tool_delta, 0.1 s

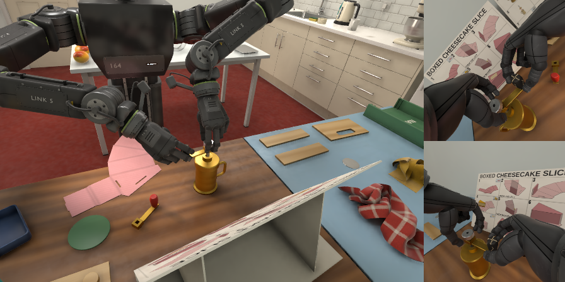R -42 359 445, 55 71 44, 63 0 -78, 22, tips 13 22 105, 20 57 105, 5 57 105, -8 34 56, -18 33 51. L 11 357 475, 0 100 3, -37 -3 93, 34, tips 12 -16 105, 21 -63 106, 6 -62 105, -8 -34 53, -19 -33 46. Base. Camera 1316, 4 59 80, 100 -7 0

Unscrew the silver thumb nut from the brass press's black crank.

R500500500500500500501t499500500i500500501m500500500r500501500l500501500 L496500500502499571499t500501500i500500500m500500500r500500503l501501503 B500500500
